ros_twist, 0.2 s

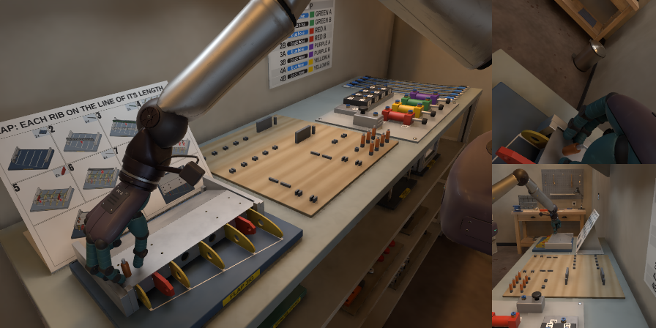R 494 460 77, 6 0 -100, -1 100 0, 20, tips 15 30 125, 24 64 126, 6 65 125, -10 41 65, -21 40 59. Base. Camera 76 590 444, 63 -62 -46, -72 -69 -7

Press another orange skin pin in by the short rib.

twist: {linear: {x: 0.001, y: 0.001, z: 0.031}, angular: {x: 0.00, y: 0.00, z: 0.00}}
gripper: {position: 0.020}
thumb: {thumb_x: 0.000, thumb_y: 0.000, thumb_z: 0.000}
index: {index_x: 0.000, index_y: 0.000, index_z: 0.000}
middle: {middle_x: 0.000, middle_y: 0.000, middle_z: 0.000}
ring: {ring_x: 0.000, ring_y: -0.005, ring_z: 0.006}
little: {little_x: 0.000, little_y: -0.005, little_z: 0.006}
cmd_vel: {linear: {x: 0.000, y: 0.000}, angular: {z: 0.00}}
